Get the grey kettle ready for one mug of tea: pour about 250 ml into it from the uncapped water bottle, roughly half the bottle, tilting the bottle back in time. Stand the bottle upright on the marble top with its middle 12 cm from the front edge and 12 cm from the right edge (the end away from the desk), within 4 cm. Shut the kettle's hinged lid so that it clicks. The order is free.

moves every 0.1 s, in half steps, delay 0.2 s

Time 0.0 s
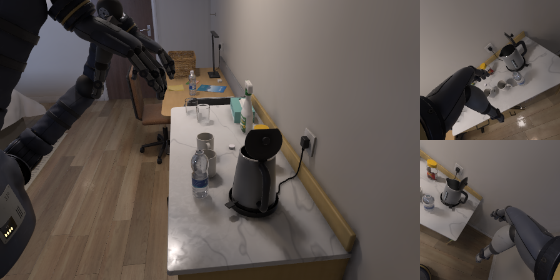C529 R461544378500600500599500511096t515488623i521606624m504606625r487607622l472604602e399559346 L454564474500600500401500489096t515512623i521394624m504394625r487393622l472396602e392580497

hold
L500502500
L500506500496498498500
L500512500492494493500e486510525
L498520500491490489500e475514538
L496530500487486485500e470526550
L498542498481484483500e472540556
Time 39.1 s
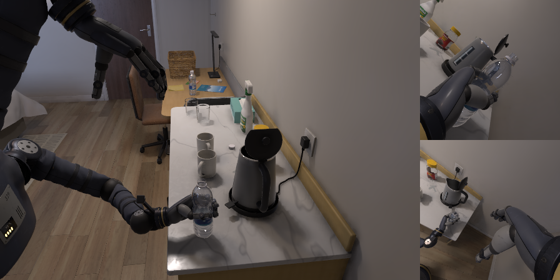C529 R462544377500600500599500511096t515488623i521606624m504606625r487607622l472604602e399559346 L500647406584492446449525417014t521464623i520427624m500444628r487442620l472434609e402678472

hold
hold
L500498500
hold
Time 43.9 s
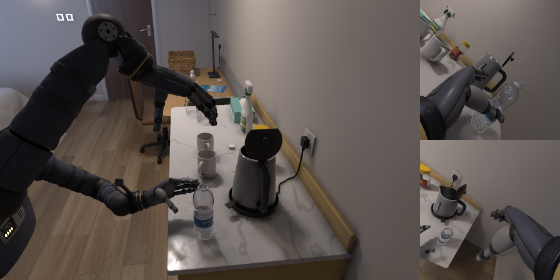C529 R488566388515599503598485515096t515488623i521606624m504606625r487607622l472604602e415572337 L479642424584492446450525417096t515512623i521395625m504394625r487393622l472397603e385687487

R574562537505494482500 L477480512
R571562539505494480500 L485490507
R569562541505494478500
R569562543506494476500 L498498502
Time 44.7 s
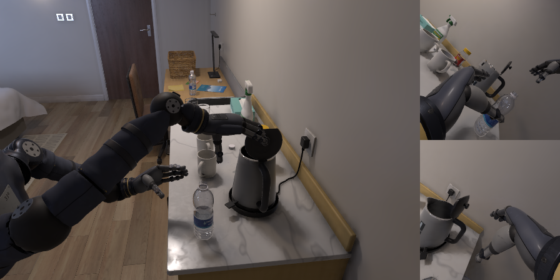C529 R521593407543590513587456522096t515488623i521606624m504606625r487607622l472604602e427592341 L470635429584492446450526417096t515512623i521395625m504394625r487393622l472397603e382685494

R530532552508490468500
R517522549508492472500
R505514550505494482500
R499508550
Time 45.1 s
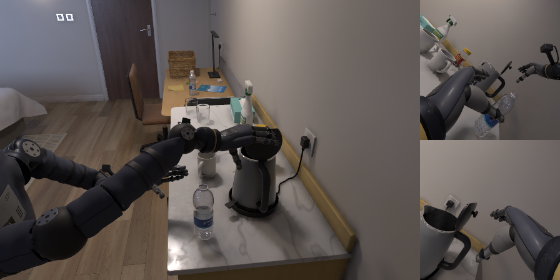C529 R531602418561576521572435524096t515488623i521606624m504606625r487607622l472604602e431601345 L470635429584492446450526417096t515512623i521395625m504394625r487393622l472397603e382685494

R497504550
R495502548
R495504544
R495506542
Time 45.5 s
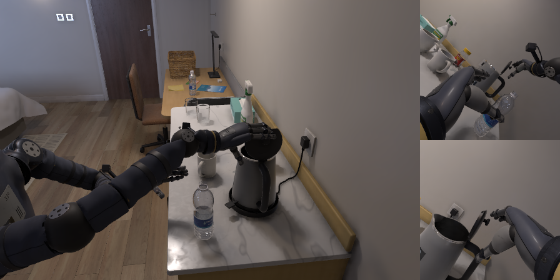C529 R532604430566571525566429524096t515488623i521606624m504606625r487607622l472604602e431604353 L470635429584492446450526417096t515512623i521395625m504394625r487393622l472397603e382685494

R495510542
R497512540
R498512530
R499510520
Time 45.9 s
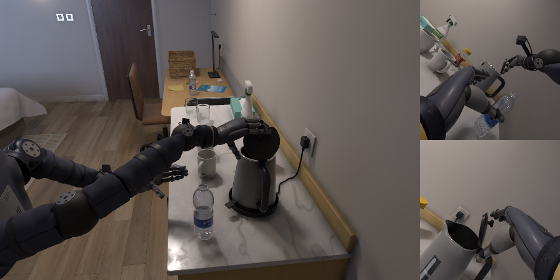C529 R531606439566571525566429524096t515488623i521606624m504606625r487607622l472604602e429605363 L470635429584492446450526417096t515512623i521395625m504394625r487393622l472397603e382685494

R499504508
hold
hold
hold
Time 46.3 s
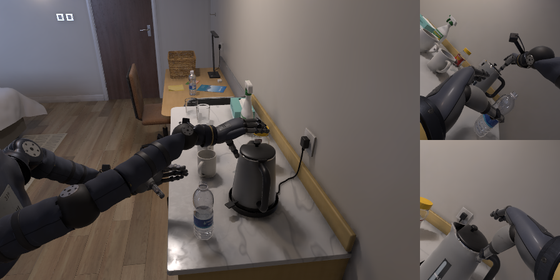C529 R531608444566571525566429524096t515488623i521606624m504606625r487607622l472604602e427607370 L470635429584492446450525417096t515512623i521395625m504394625r487393622l472397603e382685494

R496496494
R493490487
R486480475
R477472462
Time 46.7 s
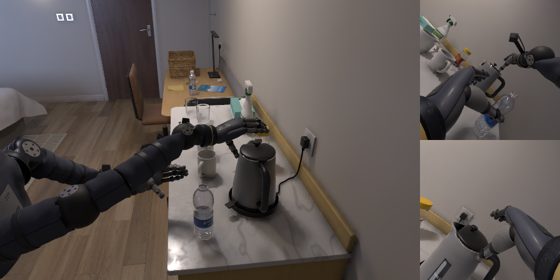C529 R530608444566571525566429524096t515488623i521606624m504606625r487607622l472604602e428606368 L470635429584492446450526417096t515512623i521395625m504394625r487393622l472397603e382685494

R467462452
R464458447
R467460452
R475468460
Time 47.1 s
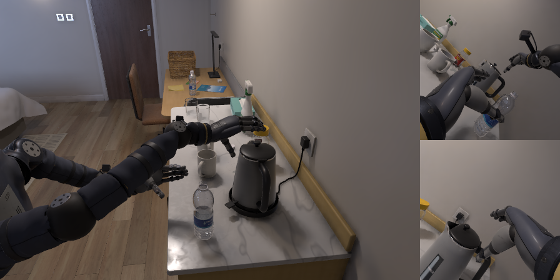C529 R527603438567570525566429524096t515488623i521606624m504606625r487607622l472604602e430601355 L470635429584492446450526417096t515512623i521395625m504394625r487393622l472397603e382685494

R486478473
R493486485
R496494494
hold
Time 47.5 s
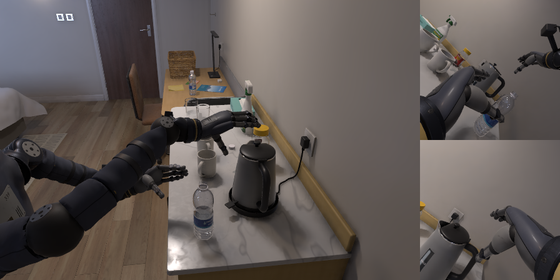C529 R520594427567570525566429524096t515488623i521606624m504606625r487607622l472604602e430597343 L470635429584492446450526417096t515512623i521395625m504394625r487393622l472397603e382685494

hold
hold
hold
hold
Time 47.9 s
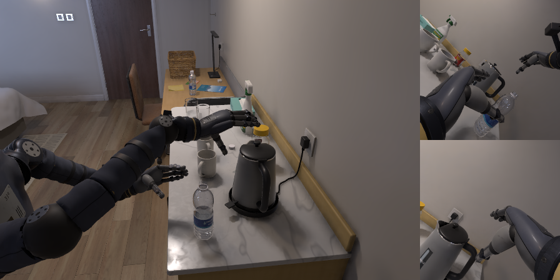C529 R520594427566571525566429524096t515488623i521606624m504606625r487607622l472604602e429596342 L470635429584492446450526417096t515512623i521395625m504394625r487393622l472397603e382685494

hold
hold
hold
hold
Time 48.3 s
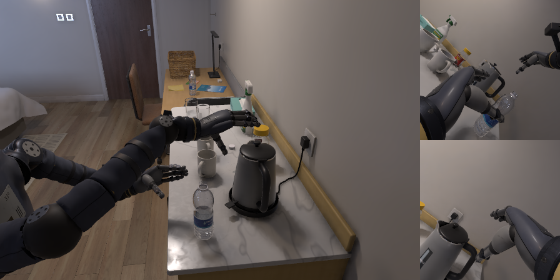C529 R520594427566571525566429524096t515488623i521606624m504606625r487607622l472604602e429596342 L470635429584492446450526417096t515512623i521395625m504394625r487393622l472397603e382685494

hold
hold
hold
hold
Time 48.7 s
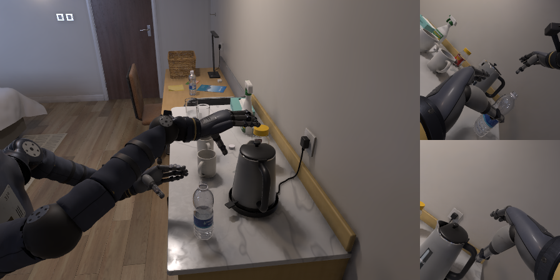C529 R520594427566571525566429524096t515488623i521606624m504606625r487607622l472604602e429596342 L470635429584492446450526417096t515512623i521395625m504394625r487393622l472397603e382685494

hold
hold
hold
hold
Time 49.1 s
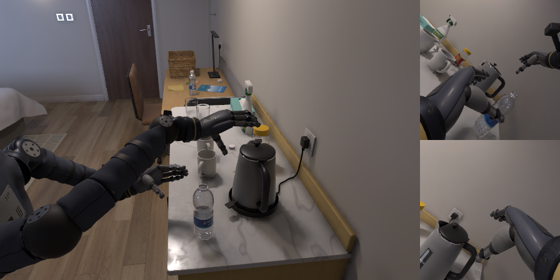C529 R520594427566571525566429524096t515488623i521606624m504606625r487607622l472604602e429596342 L470635429584492446450526417096t515512623i521395625m504394625r487393622l472397603e382685494

done
